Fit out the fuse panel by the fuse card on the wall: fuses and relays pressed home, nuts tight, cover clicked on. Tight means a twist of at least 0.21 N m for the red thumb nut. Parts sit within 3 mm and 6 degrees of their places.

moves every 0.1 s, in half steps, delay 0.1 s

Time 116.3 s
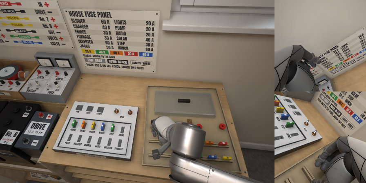C549 R517654317500600499470501595027t515529634i525572636m507572635r489544571e593589237 L440524359500600500497500400104t509510633i525388635m507387635r489387631e369520300

R547502480500528498500
R546504478500526500500
R542504479500522500500
R540504480500520498500
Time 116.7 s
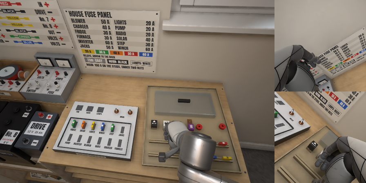C549 R528655313500600499491501600027t515529634i525572636m507572635r489544571e596589228 L439524359500600500497500400104t509510633i525388635m507387635r489387631e369520300

R539508482501518498500
R539516482500514498500
R537530484500512500500
R531540486500510500500e499510482
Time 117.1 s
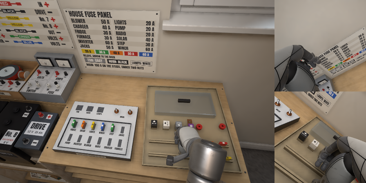C549 R537657310501600499504501600027t515529634i525572636m507572635r489544571e598588222 L439524359500600500497500400104t509510633i525388635m507387635r489387631e369520300

R518540489
R505532495500502498500
R497526497
R498520499
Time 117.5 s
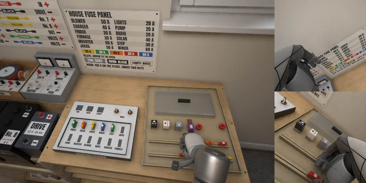C549 R541665308501600499508501600027t515529634i525572636m507572635r489544571e598591218 L440524359500600500497500400104t509510633i525388635m507387635r489387631e369520300

R498512499
R500506498
hold
hold
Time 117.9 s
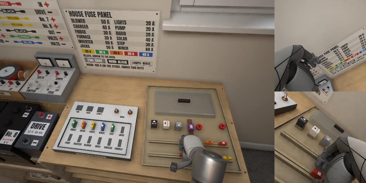C549 R541669308501600498508501600027t515529634i525572636m507572635r489544571e597594218 L439524359500600500497500400104t509510633i525388635m507387635r489387631e369520300

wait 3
R498498499
hold
hold
R495498497502502500500t500501500i500498500m500498500
Rt501505500i500494500m500495500
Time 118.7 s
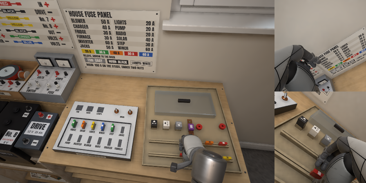C549 R541669308501600499509501600027t515529634i525572636m507572635r489544571e596594218 L440524359500600500497500400104t509510633i525388635m507387635r489387631e369520300

R497498497502500500500
Ri500494500m500495500
Rt501503500i500494500m500495500
R498498499t500503500i500494500m500495500
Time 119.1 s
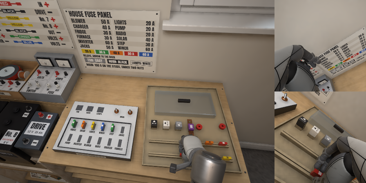C549 R541669308501600500509500600016t516534634i525565636m507566635r489544571e596595217 L439524359500600500497500400104t509510633i525388635m507387635r489387631e369520300

Rt501503501i500494500m500495500
Rt501504501i500494500m500494500
Rt501504500i500494500m500494500
Rt501506500i500497500m500494500
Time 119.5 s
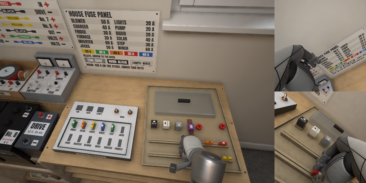C549 R541669308501600500509500600006t516537635i526559636m507560636r489544571e596595217 L439524359500600500497500400104t509510633i525388635m507387635r489387631e369520300

Rt501506498i499496498m499498498
Rt501512496i498494497m499497497r500500498
Rt502518494i498491496m499494496r500500497
Rt502517494r500500497
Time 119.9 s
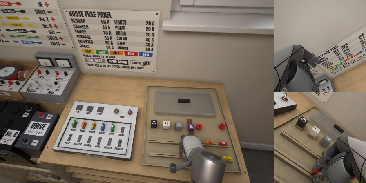C549 R541669308501600500509500600003t517539635i525558636m507559635r489544570e596595217 L440524359500600500497500400104t509510633i525388635m507387635r489387631e369520300

Rt501516494i498490496m499492496r500500497
Rt501516494r500500497
Rt501516494r500500497
Rt501516495m500493497r500501497
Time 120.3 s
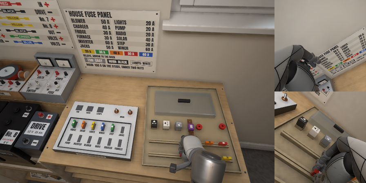C549 R541669308501600500509500600002t517539634i526558636m506558635r489544566e596595217 L440524359500600500497500400104t509510633i525388635m507387635r489387631e369520300

Rt501516494r500501497
Rt501516494r500501497
R497494497t501516495r500501497
R497488497t501516495
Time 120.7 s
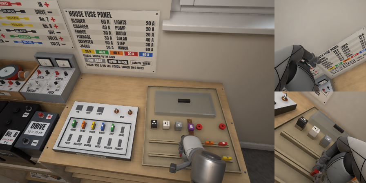C549 R541669308501600500509500600002t517539634i526558636m507558635r489545562e596595217 L440524359500600500497500400104t509510633i525388635m507387635r489387631e369520300

R497478497t501516495r500501498
R494466500500498500500t501516495r500501499
R488454503500496500500t501516494
R470438512500486500500t501516494e508464533
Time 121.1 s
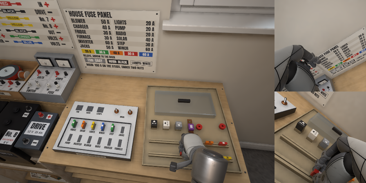C549 R540664308501600500508500600002t517539634i526557636m507558635r489546560e597593218 L440524359500600500497500400104t509510633i525388635m507387635r489387631e369520300

R453430520500476500500t501516494
R448452523498470500500t501516495
R450480521498470500500t501516495
R453494520500468500500t501516495
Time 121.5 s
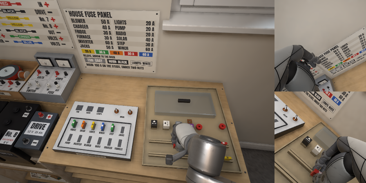C549 R531653312501600499491501600002t517539634i526557636m507558635r489546560e598586225 L439524359500600500497500400104t509510633i525388635m507387635r489387631e369520300

R453496518500466500500t501516495
R453496516500466500500t501516495
R453496518500466502500t501516494
R453496520500464502500t501516494
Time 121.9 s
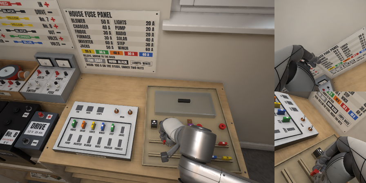C549 R521653316502600500467501594002t517539635i526557636m507558635r489546560e596586233 L440524359500600500497500400104t509510633i525388635m507387635r489387631e369520300

R453496520500462502500t501516494
R453496518500460500500t500516495
R453496516500462500500t500516495
R453494516500462500500t500516495
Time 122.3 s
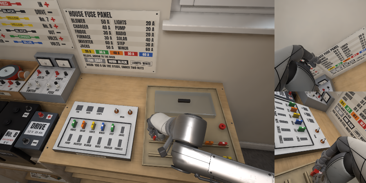C549 R512653320502600500442501581002t517539634i526557636m507558635r489546560e593583243 L439524359500600500497500400104t509510633i525388635m507387635r489387631e369520300

R453496518500462502500t500516495e478472559
R453496518500462502500t500516495
R455496518500464500500t500516494
R457496517500464500500t500516494
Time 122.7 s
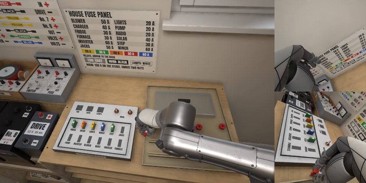C549 R502652324501600501421500562002t517539635i526557636m507558635r489546560e589578254 L439524359500600500497500400104t509510633i525388635m507387635r489387631e369520300

R457496519500466500500t500516494
R457496519500468500500t500516495
R457496517500470500500t500516495
R456498515500472500500t500516495
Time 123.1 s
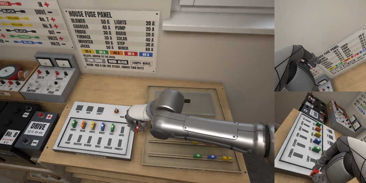C549 R493652329501600501408500540002t517539634i526557636m507558635r489546560e582572266 L439524359500600500497500400104t509510633i525388635m507387635r489387631e369520300

R456498515500474500500t500516495
R457500517500476502500t500516494
R457504517499478504500t500516494
R459514517500482506500t500516494
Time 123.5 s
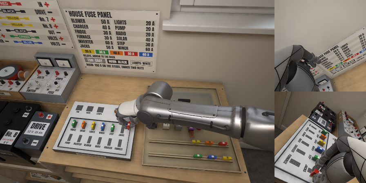C549 R485653333500600501402499522002t517539634i526557636m507558635r489546560e574571275 L439524359500600500497500400104t509510633i525388635m507387635r489387631e369520300

R462524514498486509500t500516495
R475526508500492506500t500516495
R490522501501496504500t500516495e482516509
R498516499t500516494
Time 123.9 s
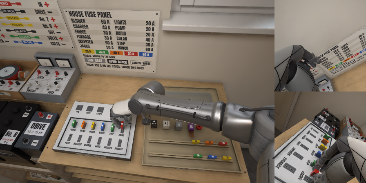C549 R478658336495600500401495513002t517539634i526557636m507558635r489546560e567575280 L439524359500600500497500400104t509510633i525388635m507387635r489387631e369520300

R500512498t500516494
R500510498t500516494
R500506498t500516495
Rt500516495
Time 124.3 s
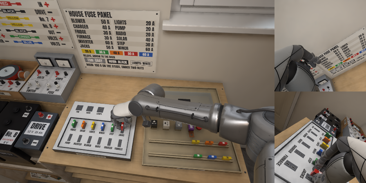C549 R478661336494600500401494513002t517539634i526557636m507558635r489546560e566577280 L439524359500600500497500400104t509510633i525388635m507387635r489387631e369520300

Rt500516495
R499498496t500516494
Rt500516494
Rt500516494
Rt499516495
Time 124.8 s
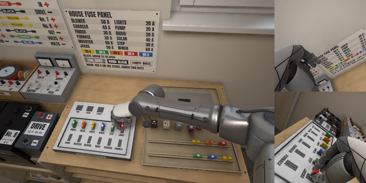C549 R478661336494600500401494513002t517539634i526557636m507558635r489546560e566577280 L439524359500600500497500400104t509510633i525388635m507387635r489387631e369520300

R498502499500502498500t499516495
R495506497501506496500t499516495
R495508497503506495500t499516494
R497504497t499516494
R499502496t499516494
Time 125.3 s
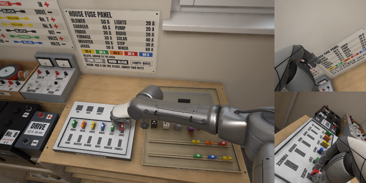C549 R478663336496600501401496516002t517539634i526557636m507558635r489546560e565577281 L439524359500600500497500400104t509510633i525388635m507387635r489387631e369520300

R500502498t499516495i497490496
R500502498t499516495
R500504498t499516495m499494497
R500504498t499516494i498490496
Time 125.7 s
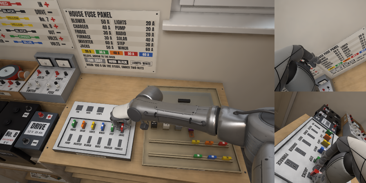C549 R478663336497600501401496516002t517539634i525557636m507558635r489546560e565578280 L439524359500600500497500400104t509510633i525388635m507387635r489387631e369520300

R500504498t499516494
R500506498t499516494
R500506498t499516495
R500498498t499516495
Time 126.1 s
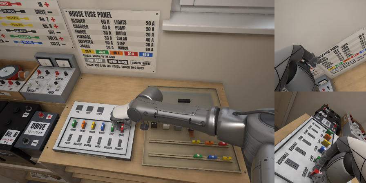C549 R478664336496600501401496516002t517539634i526557636m506558635r489546560e565578280 L439524359500600500497500400104t509510633i525388635m507387635r489387631e369520300

Rt499516495
Rt499516494
Rt499516494
Rt498516494
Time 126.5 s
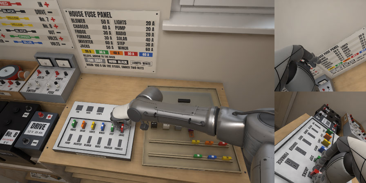C549 R478664336497600501401496516002t517539634i526557636m506558635r489546560e565578280 L439524359500600500497500400104t509510633i525388635m507387635r489387631e369520300

Rt498516494
Rt498517494m500493497
R499498496t500526490i496485494m499489495r500500501
R499500496t501530487i496483493m499487493
R499504496t501531487
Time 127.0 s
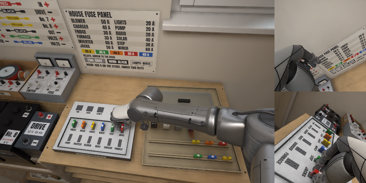C549 R478664336496600501401496516002t517539634i525557636m507558635r489546560e565578280 L439524359500600500497500400104t509510633i525388635m507387635r489387631e369520300

R499506496t500530487i496483492r500500499
R499508496t500530486i495483492
R500510498t500530486
R500510498t500530486
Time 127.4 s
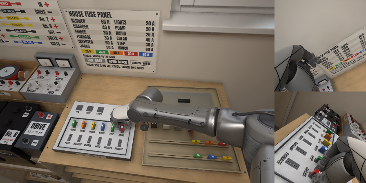C549 R478665336496600501401496516001t517540634i521557636m507558635r489546560e565579280 L439524359500600500497500400104t509510633i525388635m507387635r489387631e369520300

R499512496t500530487
R499514496t500530487
R499514496t500530487
R499516496t499530487
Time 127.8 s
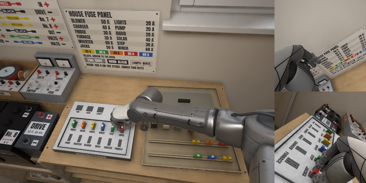C549 R477665336496600502401496516001t517540634i525556636m507558635r489546560e564579280 L439524359500600500497500400104t509510633i525388635m507387635r489387631e369520300

R499514496t499530487
R499512494t499530487
Rt499530487
Rt499530487
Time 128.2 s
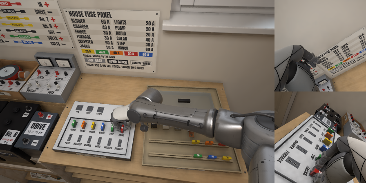C549 R477666336496600502401496516001t517540634i525556636m507557635r489546560e564580280 L439524359500600500497500400104t509510633i525388635m507387635r489387631e369520300

R499512496498500500500t499530487
Rt499530487
Rt499530487
Rt499529487m499489494
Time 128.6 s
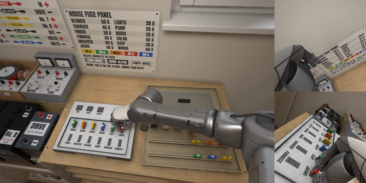C549 R477666336496600501401496516001t517540634i525556636m507557635r489546560e564580280 L439524359500600500497500400104t509510633i525388635m507387635r489387631e369520300

R499508496t498526489i497486493m499490495
R501506496t497523491i497487494m499492496
R501502496t497521492i497488495m499493497
R499498496t497520493
R499496496t496519493i496488495
R499496496t496519493
